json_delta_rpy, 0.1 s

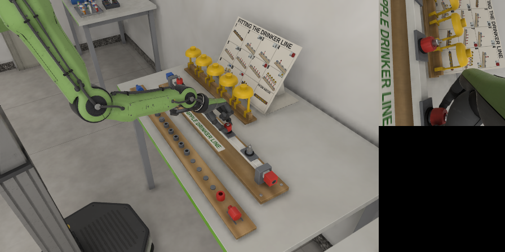R 537 -346 101, 24 -55 -80, 91 41 0, 15, tips 15 26 125, 15 68 126, 6 43 74, -10 40 66. Base. Camera -48 -939 786, 45 63 -63, 78 -62 -7

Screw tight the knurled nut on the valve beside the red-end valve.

{"arm": {"grip": 0.10, "thumb": {"thumb_x": 0.0, "thumb_y": -2.3, "thumb_z": -0.1}, "index": {"index_x": 0.1, "index_y": -4.7, "index_z": -0.7}}}
